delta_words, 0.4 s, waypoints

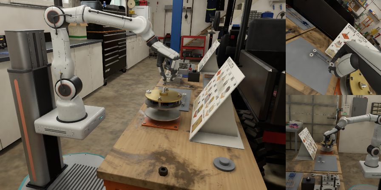R 138 277 1070, 3 100 1, 99 -3 -17, 6, tips 21 48 176, 22 86 178, 10 64 89, -14 60 80, -31 60 72. Base. Camera 419, 0 33 94, 100 -1 0

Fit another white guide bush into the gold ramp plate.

R left 11 up 26 near 100 cw 5 close 6t501509498i501492497m500500500r500500500l501499500 B500500500
